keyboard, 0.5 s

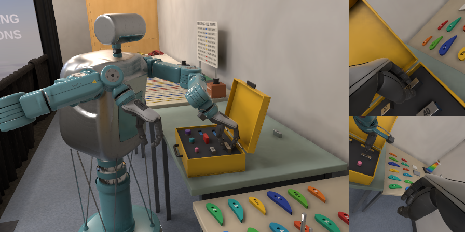R -92 365 828, 0 100 0, 91 0 -41, 16, tips 15 31 125, 22 62 126, 4 62 125. L 176 470 995, 1 100 -4, -100 0 -9, 9, tips 16 -35 124, 21 -59 125, 4 -59 125. Base. Camera 1347, -1 33 95, 100 5 0

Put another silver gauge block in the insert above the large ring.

R> x1 L> f1 z5 thumb -1 17 5 index 1 -13 3 middle 0 -7 2
